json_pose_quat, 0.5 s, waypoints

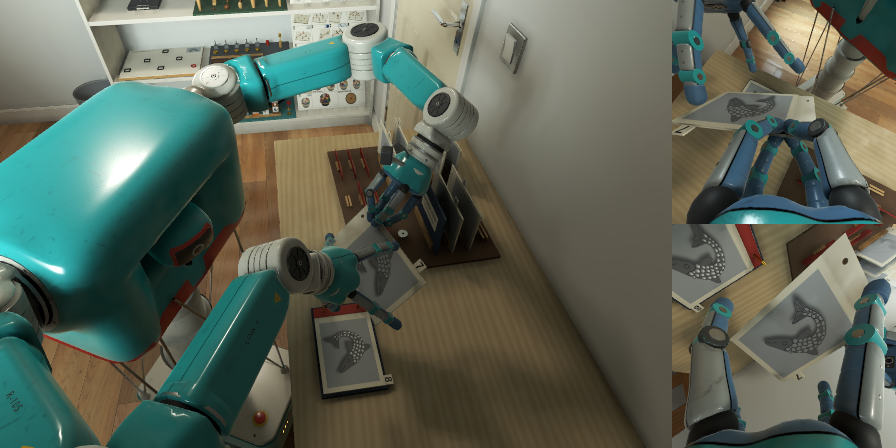R 436 23 981, 37 59 -71, 49 53 70, 126, tips 0 -73 123, 93 0 111, 0 73 123, -96 0 109. L 425 135 1005, -38 -57 -73, -88 -2 48, 2, tips 0 7 122, 8 0 123, 0 -8 123, -8 0 122. Base. Camera 526 -369 1549, -22 64 -74, 94 33 0
{"right": {"position": [0.436, 0.023, 0.981], "rotation": [0.081, 0.314, 0.870, 0.371], "gripper": 0.126, "thumb": [0.000, -0.073, 0.123], "index": [0.093, 0.000, 0.111], "middle": [0.000, 0.073, 0.123], "ring": [-0.096, 0.000, 0.109]}, "left": {"position": [0.425, 0.135, 1.005], "rotation": [0.365, 0.714, -0.596, 0.038], "gripper": 0.002, "thumb": [0.000, 0.007, 0.122], "index": [0.008, 0.000, 0.123], "middle": [0.000, -0.008, 0.123], "ring": [-0.008, 0.000, 0.122]}, "base": [0.000, 0.000, 0.000]}

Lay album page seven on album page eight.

{"right": {"position": [0.436, 0.023, 0.982], "index": [0.096, 0.000, 0.109]}, "left": {"position": [0.427, 0.107, 1.002], "rotation": [0.386, 0.715, -0.582, 0.044], "gripper": 0.000, "thumb": [0.000, -0.014, 0.107], "index": [-0.025, 0.000, 0.093], "middle": [0.001, 0.026, 0.093], "ring": [0.021, 0.000, 0.099]}}
